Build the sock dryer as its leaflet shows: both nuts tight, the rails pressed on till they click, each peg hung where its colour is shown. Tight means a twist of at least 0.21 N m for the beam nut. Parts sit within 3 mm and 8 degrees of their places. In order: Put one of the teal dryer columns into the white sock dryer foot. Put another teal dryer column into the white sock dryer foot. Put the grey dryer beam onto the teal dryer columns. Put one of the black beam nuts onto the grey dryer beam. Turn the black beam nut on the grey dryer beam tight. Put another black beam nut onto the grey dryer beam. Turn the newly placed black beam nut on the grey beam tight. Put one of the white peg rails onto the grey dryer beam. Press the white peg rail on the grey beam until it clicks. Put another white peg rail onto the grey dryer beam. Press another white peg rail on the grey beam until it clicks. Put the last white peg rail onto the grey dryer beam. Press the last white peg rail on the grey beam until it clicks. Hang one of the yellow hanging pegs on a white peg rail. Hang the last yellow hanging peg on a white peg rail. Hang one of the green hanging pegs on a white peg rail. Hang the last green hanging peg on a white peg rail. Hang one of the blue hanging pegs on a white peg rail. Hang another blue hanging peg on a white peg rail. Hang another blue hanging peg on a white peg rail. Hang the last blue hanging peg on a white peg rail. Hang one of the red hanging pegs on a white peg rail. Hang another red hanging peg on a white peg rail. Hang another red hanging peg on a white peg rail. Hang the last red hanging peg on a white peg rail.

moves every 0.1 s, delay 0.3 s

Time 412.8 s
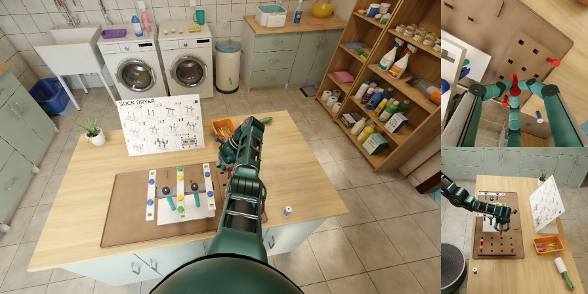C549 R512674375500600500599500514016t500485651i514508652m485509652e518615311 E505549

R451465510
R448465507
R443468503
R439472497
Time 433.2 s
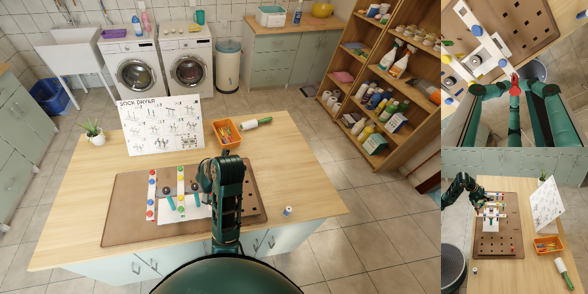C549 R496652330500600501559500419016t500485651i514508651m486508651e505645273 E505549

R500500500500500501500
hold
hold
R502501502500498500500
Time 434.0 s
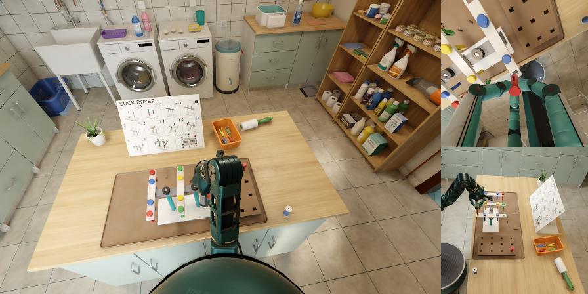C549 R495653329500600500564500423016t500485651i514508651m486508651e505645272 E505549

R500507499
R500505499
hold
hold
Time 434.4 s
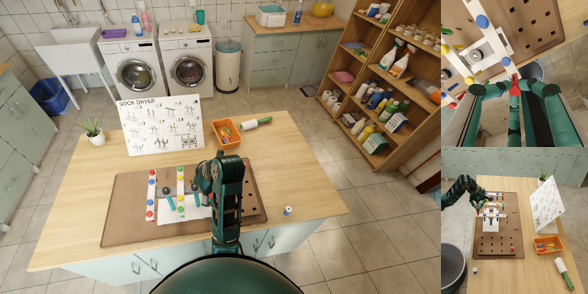C549 R496655330500600499565500424016t500485651i514508651m486508651e506645271 E505549

hold
R500505500
R500511500
R501520500
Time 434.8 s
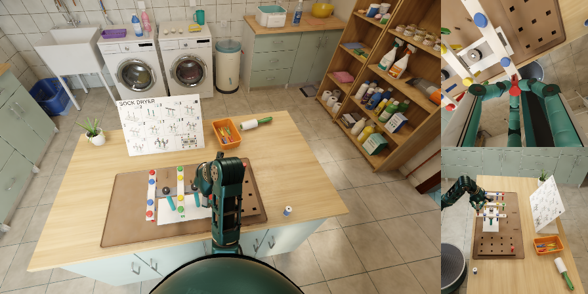C549 R496656330500600499565500424016t500485651i514508651m486508651e505645271 E505549

R501525500
R502523500
R502516500t500513494i482490490m517491490
R501508500t500504498i494497497m506497497
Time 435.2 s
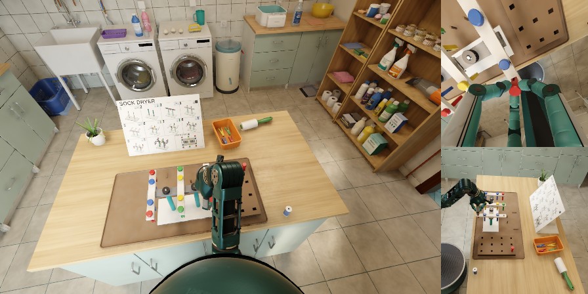C549 R496664330499600499565500424016t500485651i514508651m486508651e505647266 E505549

R501502501t500499500i501500500m499500500
R502493501t500499500i501501500
R503484502t500501500i500500499
R507475513500501500500t500500499i500500499
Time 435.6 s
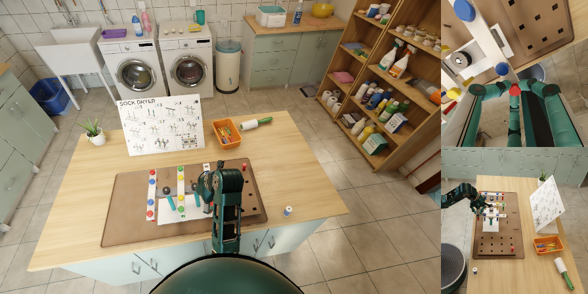C549 R496668330500600499565500424018t500484652i515509652m485509652e506648263 E505549

R514471526500503500500t500497500i503502500m498501500
R522473540500505500500t500493500i505503501m496503500
R528480548500505500500m495503501
R531488554500505500500t500496501
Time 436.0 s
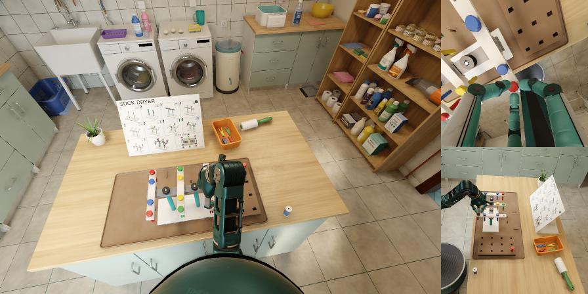C549 R499659336499600500564500423020t500483651i516509651m484509652e507645273 E505549

R532494556501505500500t500498501
R531499557501504499500i501501500
R530503557501504499500t500499500
R530505557501504499500
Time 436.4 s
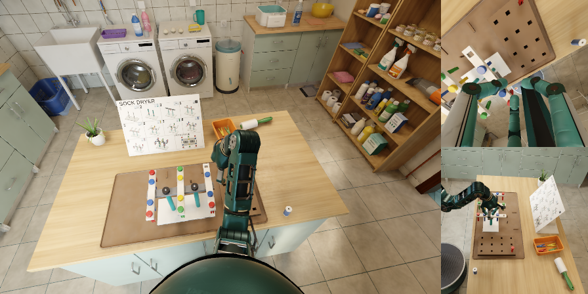C549 R510653354499600499559500419030t500476652i520512652m480512652e511638287 E505549

R530505555502505500500
R528504551502505500500
R525504546502505499500
R519503534502504499500
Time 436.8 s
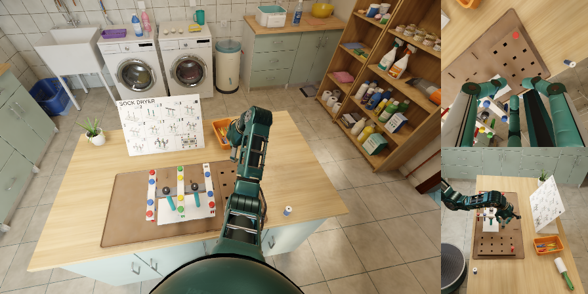C549 R523654377500600498554499416032t500475652i521512652m479512652e518624303 E505549

R512501522
R505501510
R501500503
R500501500501501500500
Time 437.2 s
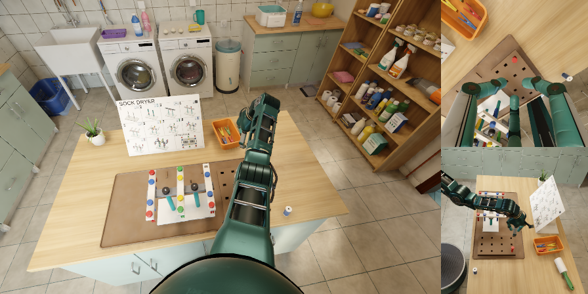C549 R533655395499600499548500412032t500475652i521512652m479512652e524604316 E505549

hold
hold
hold
R500503500e500502500
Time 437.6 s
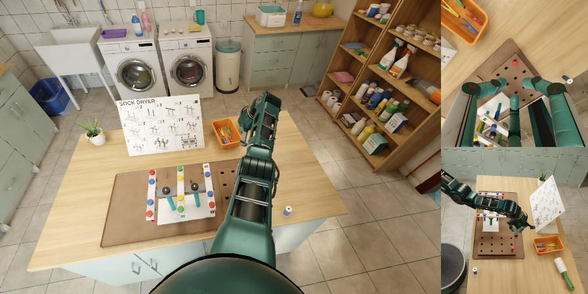C549 R533656396500600500547501412032t500475652i521512652m479512652e524603317 E505549

R500509500e500508501
R500516500e500516501
R500521500e500521500
R500526501e500521500
R500525501e500521500
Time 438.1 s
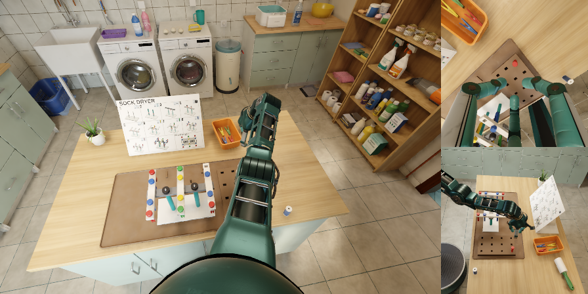C549 R533656396500600500547501412032t500475652i521512652m479512652e524604317 E505549

R500523500e500522500
R500521499e500522500
R500520499e500521500
R500519500e500520500
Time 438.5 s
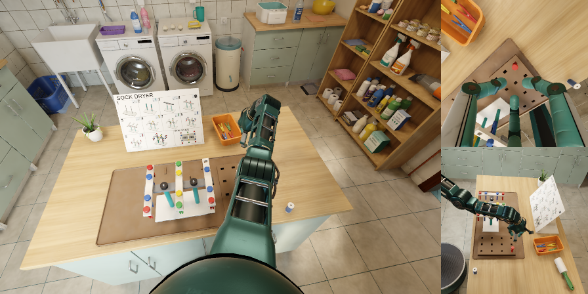C549 R533657396500600501547501412032t500475652i521512652m479512652e524605317 E505549

R500520500e500520500
R500520500e500520500
R500519500e500520500
R500520500e500520501
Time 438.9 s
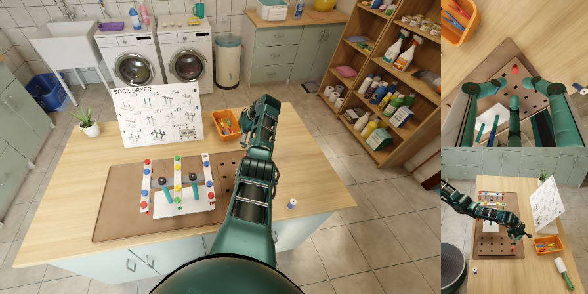C549 R533657396500600501547501412032t500475652i521512652m479512652e524605317 E505549

R500520500e500520501
R500519500e500520500
R500515500e500520501
R500508500e500514501
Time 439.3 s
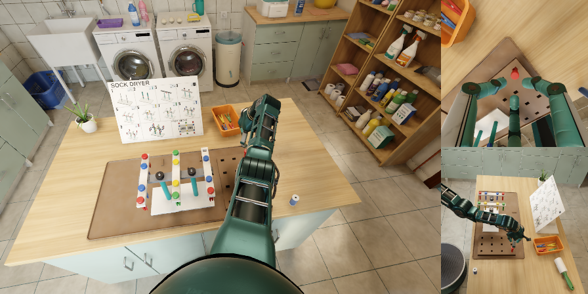C549 R533657396500600500547501412032t500475652i521512652m479512652e524605317 E505549

hold
hold
hold
hold
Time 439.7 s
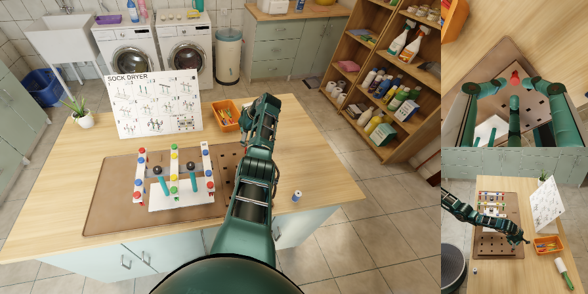C549 R533655396500600501547501412032t500475652i521512652m479512652e524603317 E505549

hold
R499506500
R499511500
R500515500
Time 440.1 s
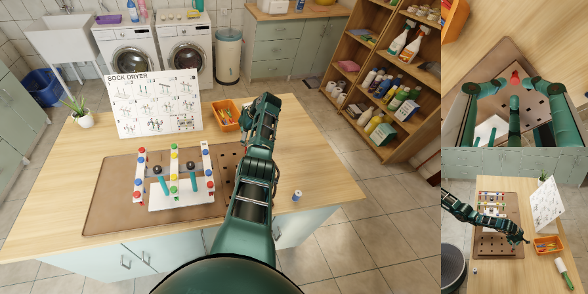C549 R533655396500600501547501412032t500475652i521512652m479512652e524603317 E505549

R501517500
R501515500
R500511499t500503500i498499500m502499500
R500506500t500508500i494496500m504498500
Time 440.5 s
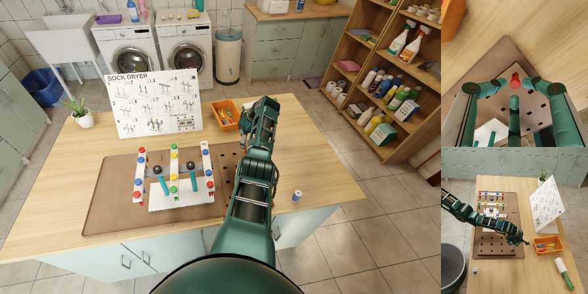C549 R533661396500600500547500412032t500475652i521512652m479512652e524604317 E505549

R500503500t500505500i492495500
Rt500505500i496498500m504497500
R500499500t500504500i496498500m504497500
R500494500t500501500i499500500m501499500
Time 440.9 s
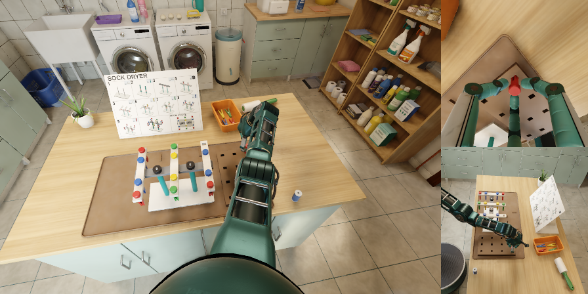C549 R533664396500600500547501412023t500481653i517510652m482510652e524604317 E505549

R500486499t500509496i488493494m511493494
R499478498t500516491i479488486m521488486
R496473497t500517490i478487485m522487485
R489467495t500513493i483490490m517490490
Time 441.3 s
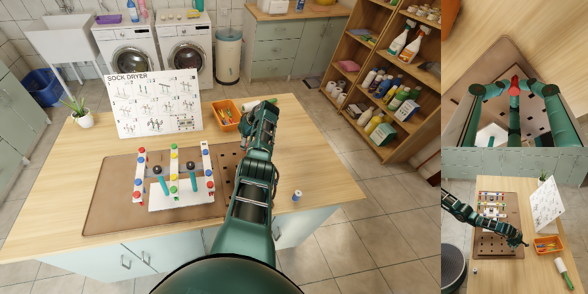C549 R533661396500600501548501412018t500483653i514508652m484509653e524604316 E505549

R481462493499499500500t500511495i486492492m515492492
R473457490t500514493i482490489m518490489
R468453487t500516491i480488487m521488487
R468451485t500517491i479488486m522487486
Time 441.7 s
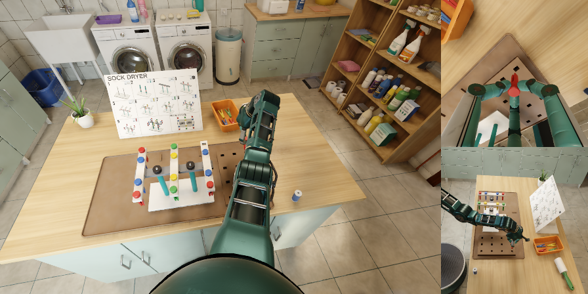C549 R529648394500600501548501412016t500484652i513508651m485509652e522606316 E505549

R468452485
R465454485t500517491
R462457484
R458463480499501500500
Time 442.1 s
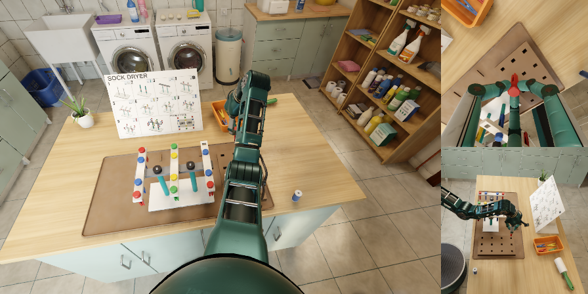C549 R516628388500600501548501412016t500484652i513507651m485509652e516606317 E505549

R456471477
R459488476
R466503478500499500500
R479513485
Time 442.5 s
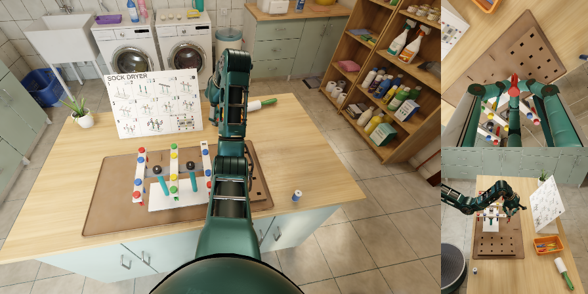C549 R502614381500600501547501412016t500484652i513507651m485509652e509604319 E505549

R490513493t500512494i485491491m516491491
R497509498m515491491
hold
R500501500499500500500
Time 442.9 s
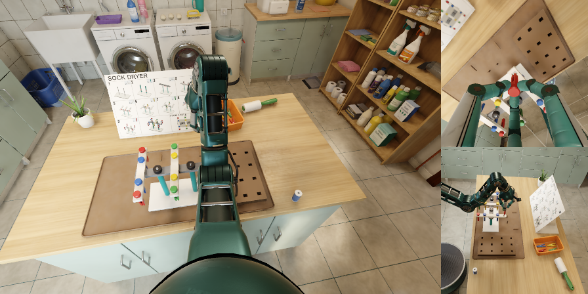C549 R489616373500600501548501412016t500484652i513507651m485509652e500609316 E505549

hold
hold
R501501500500500502500
R502504501500501504500
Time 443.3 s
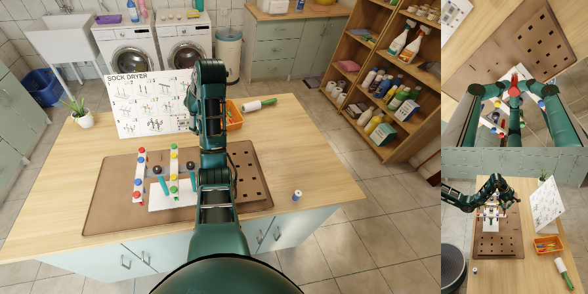C549 R489617373500600500548500412016t500484652i513507651m485509652e500610316 E505549

R502509501
R501512500
R499508500
R499503500
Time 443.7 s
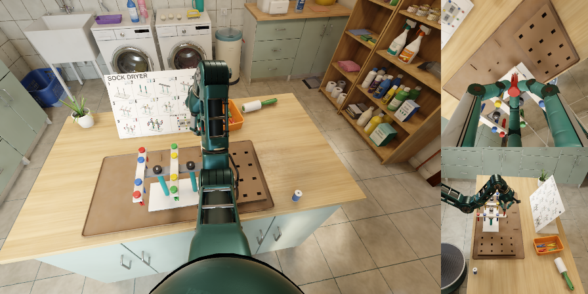C549 R489619374496600500547502412016t500484652i513507651m485509652e501611315 E505549

hold
hold
R501506500
R501514499
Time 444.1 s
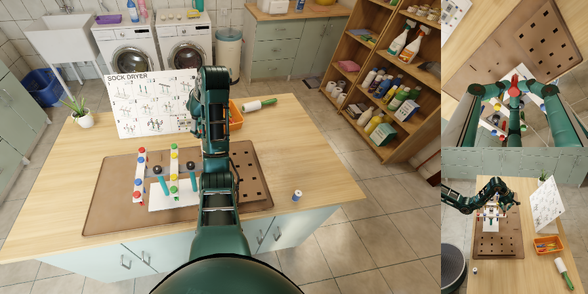C549 R489621374496600500547502412016t500484652i513507651m485509652e501612314 E505549

R500522499
R499527500
R499523500m516490491
R499516500t500509496i489493494m512492494
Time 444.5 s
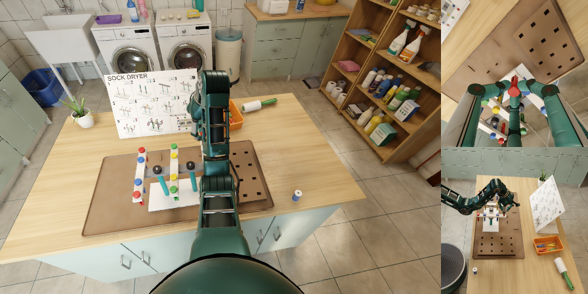C549 R489626373496600500547502412016t500484652i513507651m485509652e501616312 E505549

R499508500t500503499i496498498m504497498
R500502500t500499500i501500500m499500500
R500494500t500499500i501501500
R500486501t500499500i501501500m498501500
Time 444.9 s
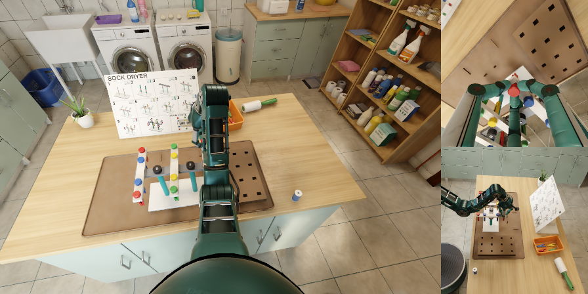C549 R489633373497600500547502412016t500483652i513507651m485509652e501619309 E505549

R502476501t500498500i502501500m498501500
R508471501t500499499
R519472502t500493500i507504500m494503500
R529478503t500497500i504502500m498501500
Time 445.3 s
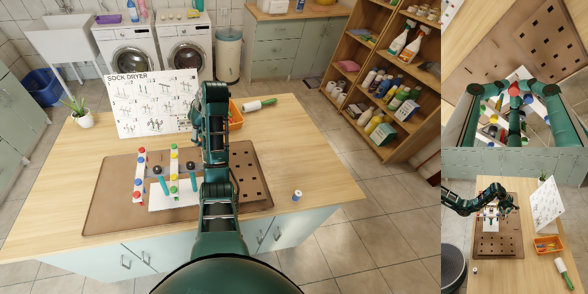C549 R489629373497600500547502412021t500481652i515509652m483510652e501618310 E505549

R535484504500500499500t500492501i508504501m494504501
R538489505t500497500i504502501m497502500
R539492506500500499500t500492500i508504501m493504500
R540495506500500498500t500498500i503501500m498501500
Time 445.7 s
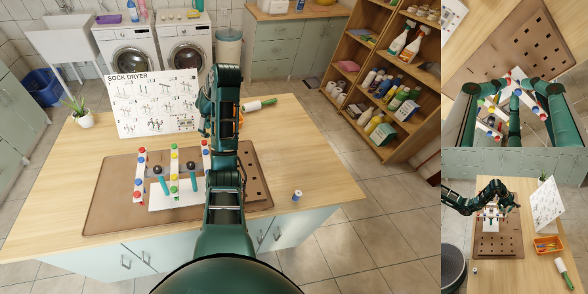C549 R498619374497600500547502412031t500476652i520511652m479512652e506611315 E505549

R539498506t500493500i506504500m494504500
R537501506t500490500i509505500m491505500
R530502505500500499500t500485500i513508500m486508500
R522501504t500483500i515509500m484509500
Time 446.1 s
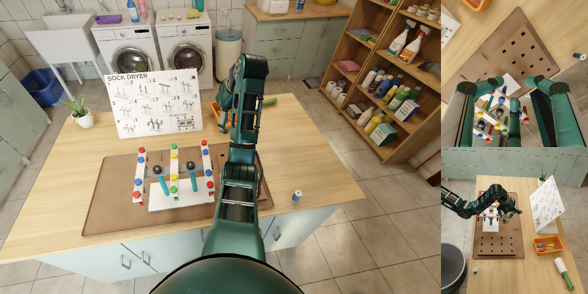C549 R514616377499600500547501412043t500470652i526515652m474515652e515607317 E505549

R511500502t500486500i513507500m488507500
R503500501
hold
Rt500499500
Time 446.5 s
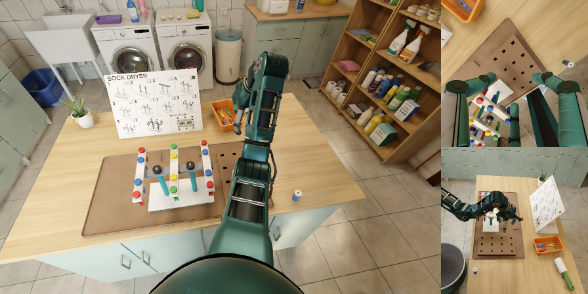C549 R526616379500600500547500412082t500450652i542524653m457525653e523604317 E505549

hold
hold
hold
hold
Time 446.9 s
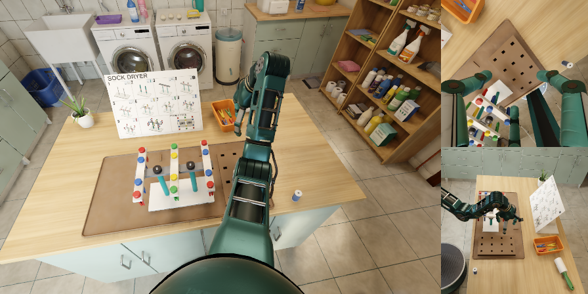C549 R526616379500600500547500412089t500447652i546526653m455526652e523604317 E505549

hold
hold
hold
hold
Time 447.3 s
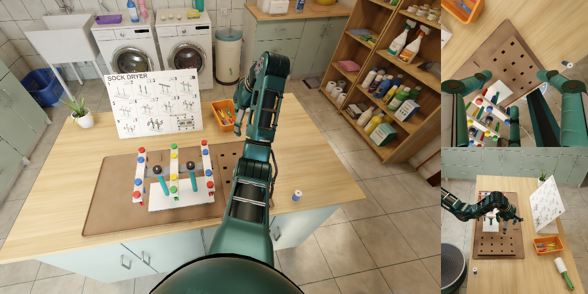C549 R526616379500600500547500412089t500447652i546526653m455526652e523604317 E505549

hold
hold
hold
hold
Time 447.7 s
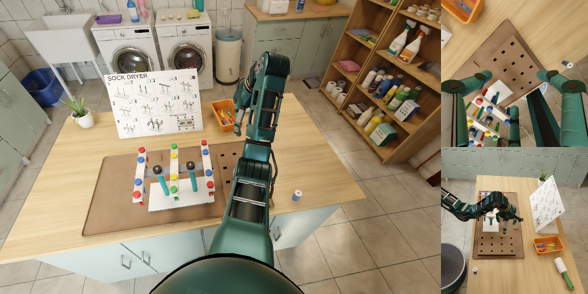C549 R526616379500600500547500412089t500447652i546526653m455526652e523604317 E505549

done
